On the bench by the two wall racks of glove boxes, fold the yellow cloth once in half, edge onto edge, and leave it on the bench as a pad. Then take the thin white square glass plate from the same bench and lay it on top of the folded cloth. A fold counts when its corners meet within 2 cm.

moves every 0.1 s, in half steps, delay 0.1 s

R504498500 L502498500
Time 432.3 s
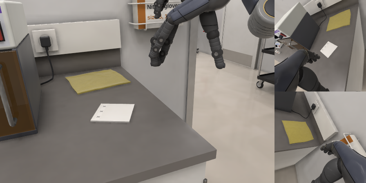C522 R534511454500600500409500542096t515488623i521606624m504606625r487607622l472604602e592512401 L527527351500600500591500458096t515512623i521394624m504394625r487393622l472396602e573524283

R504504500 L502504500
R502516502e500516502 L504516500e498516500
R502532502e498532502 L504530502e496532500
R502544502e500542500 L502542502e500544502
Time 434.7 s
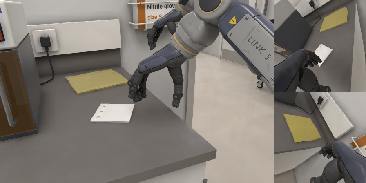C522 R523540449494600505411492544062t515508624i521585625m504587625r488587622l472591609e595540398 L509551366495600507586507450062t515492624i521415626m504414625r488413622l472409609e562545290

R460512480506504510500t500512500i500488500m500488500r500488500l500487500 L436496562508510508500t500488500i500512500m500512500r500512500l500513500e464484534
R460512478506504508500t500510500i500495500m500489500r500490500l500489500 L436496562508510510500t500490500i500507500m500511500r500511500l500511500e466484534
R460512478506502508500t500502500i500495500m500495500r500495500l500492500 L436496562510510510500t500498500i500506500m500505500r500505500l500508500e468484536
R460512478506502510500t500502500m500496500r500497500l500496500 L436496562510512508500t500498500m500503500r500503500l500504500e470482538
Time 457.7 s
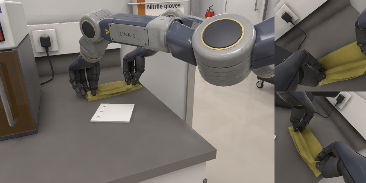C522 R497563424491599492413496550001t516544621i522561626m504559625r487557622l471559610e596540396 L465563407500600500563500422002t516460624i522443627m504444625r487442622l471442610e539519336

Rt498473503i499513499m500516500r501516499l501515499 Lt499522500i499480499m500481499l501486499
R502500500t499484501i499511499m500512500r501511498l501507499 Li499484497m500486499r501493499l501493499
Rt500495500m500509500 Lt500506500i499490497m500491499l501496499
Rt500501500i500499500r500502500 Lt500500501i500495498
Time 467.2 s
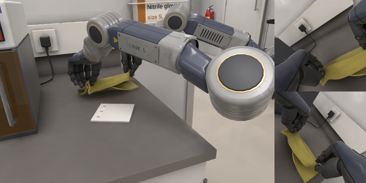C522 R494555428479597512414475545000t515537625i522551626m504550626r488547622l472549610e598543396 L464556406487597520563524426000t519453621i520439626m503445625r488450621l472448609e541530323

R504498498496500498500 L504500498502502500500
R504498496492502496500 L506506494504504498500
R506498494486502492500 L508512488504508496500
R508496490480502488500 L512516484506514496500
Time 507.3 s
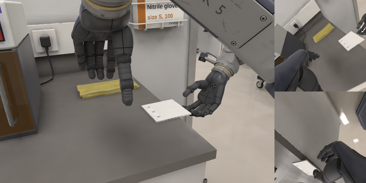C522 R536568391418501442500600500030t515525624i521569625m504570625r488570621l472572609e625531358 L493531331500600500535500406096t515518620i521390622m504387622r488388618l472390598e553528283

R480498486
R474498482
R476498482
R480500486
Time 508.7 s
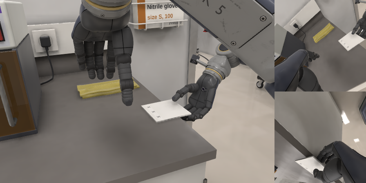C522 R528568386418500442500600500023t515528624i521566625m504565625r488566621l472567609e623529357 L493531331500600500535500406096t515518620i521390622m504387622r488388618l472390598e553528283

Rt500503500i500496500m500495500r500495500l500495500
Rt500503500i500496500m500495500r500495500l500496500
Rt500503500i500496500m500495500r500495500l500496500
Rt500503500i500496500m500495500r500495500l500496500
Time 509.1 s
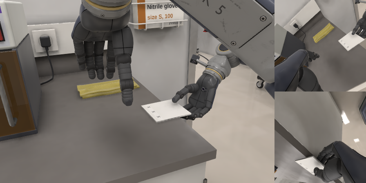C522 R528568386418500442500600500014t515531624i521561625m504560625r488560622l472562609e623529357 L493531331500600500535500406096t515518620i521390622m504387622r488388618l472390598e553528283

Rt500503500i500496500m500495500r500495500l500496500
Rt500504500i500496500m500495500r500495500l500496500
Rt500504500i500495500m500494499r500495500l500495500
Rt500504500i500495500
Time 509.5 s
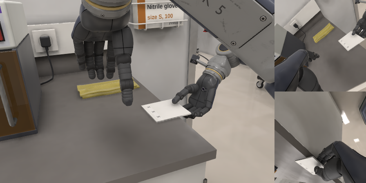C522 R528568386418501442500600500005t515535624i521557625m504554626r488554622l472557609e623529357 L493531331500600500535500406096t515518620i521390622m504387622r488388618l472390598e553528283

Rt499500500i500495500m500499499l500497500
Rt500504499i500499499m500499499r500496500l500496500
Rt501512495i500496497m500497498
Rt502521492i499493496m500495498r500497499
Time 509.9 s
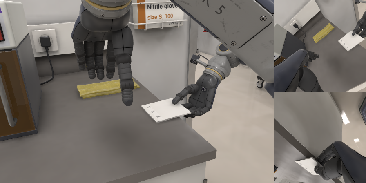C522 R528568386418501442500600500002t515536624i521553625m504552625r488551622l472552609e623529357 L493531331500600500535500406096t515518620i521389622m504387622r488388618l472390598e553528283

Rt502520492i499491496m500494497r501496498
Rr501495498
Rr501495498
hold
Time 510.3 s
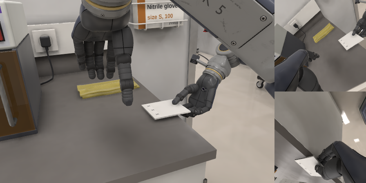C522 R528568386418500442500600500000t515538624i520552624m503552625r488550622l472550609e623529357 L493531331500600500535500406096t515518620i521389622m504387622r488388618l472390598e553528283

Rm501495498
R502494500 L500500510
R502482502 L496504524
R502462502 L490508542500498500500
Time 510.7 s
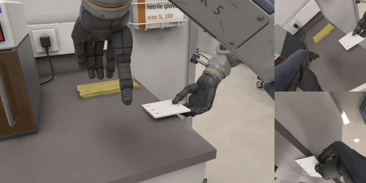C522 R528566386418501442500600501000t516539623i520553625m504551625r488549622l472550609e623529357 L492531333500600500535500406096t515518620i521389622m504387622r488388618l472390598e552528284

R498440504 L482510558
R484434520500500498500 L480512568500498502500
R462444542502500496500 L478514570500496502500
R448458558502498494500 L478516570e482496534
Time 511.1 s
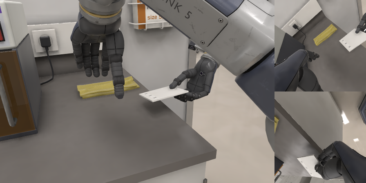C522 R523554390418503442502600501000t516539623i520554625m504551625r488548621l472550609e615523359 L487534347500600500537500407096t515518620i521389622m504387622r488388618l472390598e548528292

R442468566502498494500 L478516570502498502500e482492532
R440474568502500494500 L480514570502496502500
R440476568502500494500t500518493i500490496 L480514570
R440482568504500492500 L480512570500496502500
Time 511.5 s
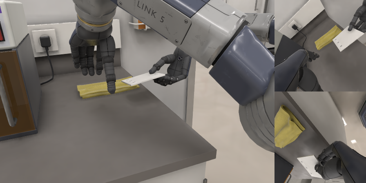C522 R509548405419508442508600503000t516539623i521554625m504551625r488548621l472550609e598519372 L482538362500600501539501408096t515518620i521389622m504387622r488388618l472390598e544526300

R438494568506500488500 L480514570
R438504568506500484500 L480514570502498500500
R440508570506500484500 L480514568502496500500
R446508564506500486500 L480514568
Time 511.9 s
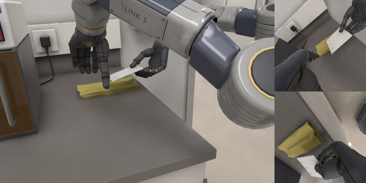C522 R495549420421520442519598508000t516539624i521554625m504551625r488548621l472550609e586515391 L476542377500600501542501409096t515518620i521389622m504387622r488388618l472390598e540524310

R454508552504500488500 L480514570500498502500
R464506540504500490500 L480516568500496502500
R476502528504500494500 L480518566
R488500516502502496500 L480526564502498502500
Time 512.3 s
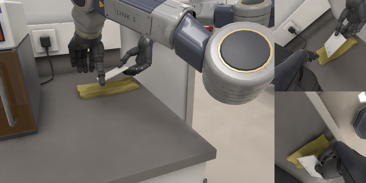C522 R486551429423528442526596511000t516539624i521554625m504551625r488548621l472550609e581512406 L471546392500600501543501410096t515518620i521389622m504387622r488388618l472390598e538520323

R498498506 L482534560
L486538550500498502500
L488536538
L492530528
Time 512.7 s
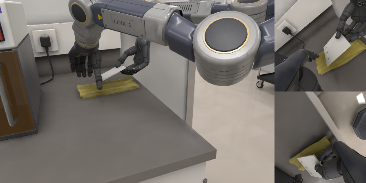C522 R486551430423529443528595511000t516539624i521554625m504551625r488548621l472550609e581511408 L467554404500600501544501410096t515518620i521389622m504387622r488388618l472390598e538518334

L496524518
L500514510
L502504504
Rt499518493
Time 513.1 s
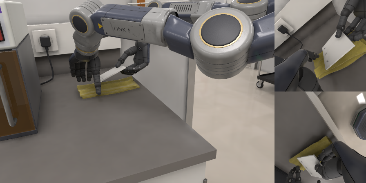C522 R486551430423529443527596511000t516539624i521554625m504551625r488548621l472550609e581511408 L466558406499600501544501410096t515518620i521389622m504387622r488388618l472390598e538517337

hold
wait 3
L506498498
hold
hold
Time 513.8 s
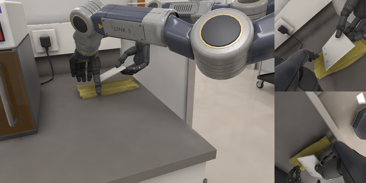C522 R486551430423529443527596511000t516539624i521554625m504551625r488548621l472550609e581511408 L466558406499600501544502410096t515518620i521389622m504387622r488388618l472390598e538517337

hold
R502502502500500498500 L504504502
R502508502502500496500 L504510502
R502512502504500494500 L504518502
R504516502504500492500 L502522500
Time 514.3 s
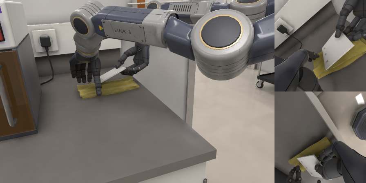C522 R485553430424531443530595512000t516539624i521554625m504551625r488548621l472550609e580511409 L466560406499600501544502410096t515518620i521389622m504387622r488388618l472390598e539518338

R504514502504500492500 L502522500
R502512502502500492500 L504518502
R502508500502500494500t501519492i499489496m501494497l500499500 L504512502
R504504500 L504506500
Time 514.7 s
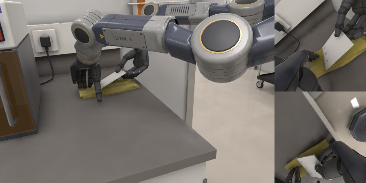C522 R485556431426537444535592514000t516539624i521554625m504551625r488548621l472550609e580511412 L466565407499600501544502410096t515518620i521389622m504387622r488388618l472390598e539519339

R504502500 L504502500
Li501496497
L504500500500500500500i501496497
R504498502500500498500 Li501496496m501500501
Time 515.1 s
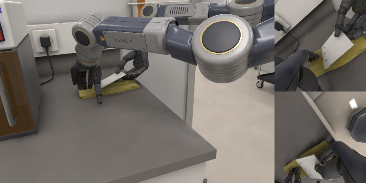C522 R485557431426538444536592515000t517539624i522553625m505551625r488548622l472549609e580512412 L465565407499600502544502410096t515518620i521389622m504387622r488387618l472390598e539520338

Li501495495
R502498500 Li501497495m501501501
Li500499499
Li499502503m500501500
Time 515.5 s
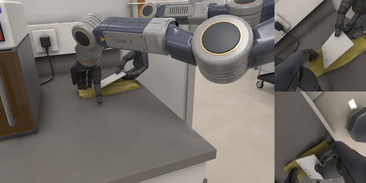C522 R485557431427539444537592515000t517539624i522553625m505551625r488548622l472549609e580511413 L465565407499600502544502410096t515518620i522385617m504387622r488387618l472390598e539520338

Li499503504
Li500504502
hold
R504498498
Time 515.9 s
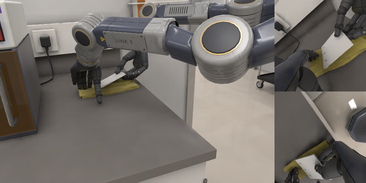C522 R485557431426538444537592515000t517539624i522553625m505551625r488548622l472549609e580511413 L465565407499600502544502410096t515518620i521388621m504387622r488387618l472390598e539520338

hold
Li500500501m500501500
R504498500
hold
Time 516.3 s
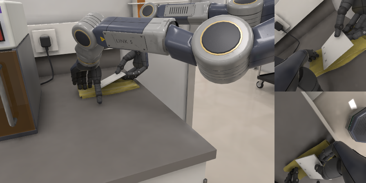C522 R485557431426538444537592515000t517539624i522553625m505551625r488548622l472549609e580511413 L465565407499600502544502410096t515518620i521388621m504387622r488387618l472390598e539520338

Rt501518493i498490496m500495498r500499499
R502498500500500498500t500507497i499500499m499504500r500505500l498508502
R502498500502500496500t499489501i500514501m499518501r499523503l498520502
R504496500502500496500t498479501i500518500m500522500r499525501l501526500 Li499501500
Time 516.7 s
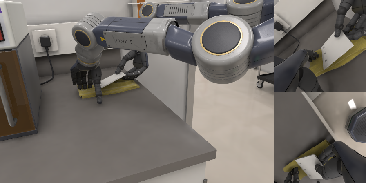C522 R485557431427540444538591515003t516539623i521557625m504557625r487556623l470558611e580511414 L465565407499600502544502410096t515518620i521388621m504387622r488387618l472390598e539520338

R504496500502500496500t499477501i500521500r500517499
R504496500502500496500t499486500i500512499m500512499r501508498
R504498502502500494500t500495500i500505500m500508500r501505499l501505499
R504498502502500494500m500507500
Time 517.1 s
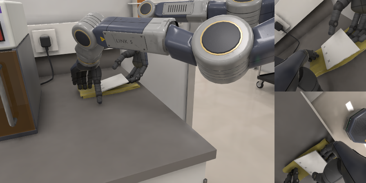C522 R485556430429543445541589517043t515517624i521576625m504574625r488575622l472577609e580509415 L466565407499600502544502410096t515518620i521389621m504387622r488387618l472390598e539520338

R504498502502500496500m500506500
R504498500502500496500 Li500500499m500501501
R504498500502500494500
R504498500502500494500m499504501
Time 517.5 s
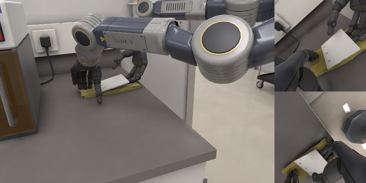C522 R485556431430547446545587518045t515517624i521576625m504577624r488577622l473579609e579508418 L466565407499600502544502410096t515518620i521389620m504388622r488387618l472390598e539520338

R508498502
R518496506m499503501 Li500500501
R530496510m500502501
R548494516e504512456
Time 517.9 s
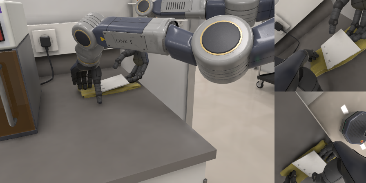C522 R488556432431548446546587519046t515517624i521577626m504579625r488577622l473579609e580509415 L465565407499600502544502410096t515518620i521388621m504388622r488387618l472390598e539520338

R562490522m500501500 Lm499501500
R568480526m500499500
R570470526500498504500m500497500 L504494500
R568462526498498506500m500497500 L504478500
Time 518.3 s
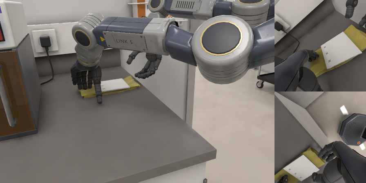C522 R502552437431547446545587519045t515517624i521576626m504578626r488577622l473579609e581512404 L466565407499600502544502410096t515518620i521388621m504388622r488387618l472390598e539520338

R564456526496500506500 L506456496e492478494
R562454526496500508500 L506430490
R560456522498500508500 L508414478m500499500
R552462520498498506500 L516412458
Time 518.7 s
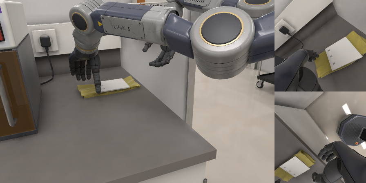C522 R515543443428542445540590516045t515517624i521576626m504577626r488577622l473579609e582511400 L466552405499600502544502410096t515518620i521388621m504388622r488387618l472390598e537515335

R542468516498498504500 L520420440
R530478512498500504500e496482502 L518436440
R520486508e496482502 L514450452
R512492504e498492502 L510464466
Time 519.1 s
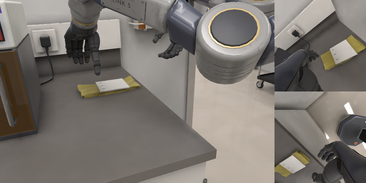C522 R522538445427539444538591515045t515517624i521576626m504577626r488577622l473579609e582509400 L469537393499600502544502410096t515518620i521388621m504388622r488387618l472390598e536515324

L508476478
L506488490
hold
hold
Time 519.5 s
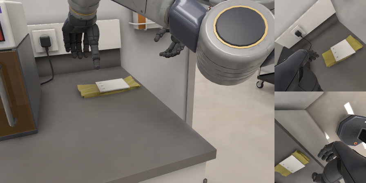C522 R522537446427540444538591515045t515517624i521576626m504577626r488577622l473579609e582509400 L470534389499600502544502410096t515518620i521388621m504388622r488387618l472390598e536514322

hold
L504498502
hold
R502500502 L504498502
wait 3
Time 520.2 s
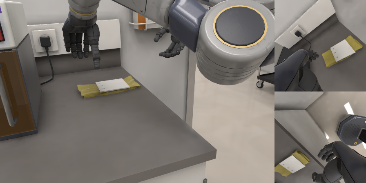C522 R522538446427540444538591515045t515517624i521576626m504577626r488577622l473579609e582509400 L470534390499600502544502410096t515518620i521388621m504388622r488387618l472390598e536514322

hold
hold
hold
hold
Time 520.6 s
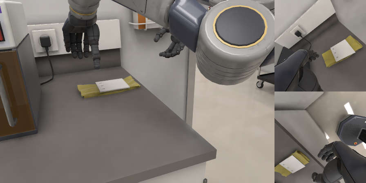C522 R522538446427540444538591515045t515517624i521576626m504577626r488577622l473579609e582509400 L470534390499600502544502410096t515518620i521388621m504388622r488387618l472390598e536514322

hold
hold
hold
hold
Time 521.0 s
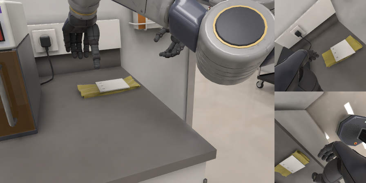C522 R522538446427540444538591515045t515517624i521576626m504577626r488577622l473579609e582509400 L470534390499600502544502410096t515518620i521388621m504388622r488387618l472390598e536514322

done
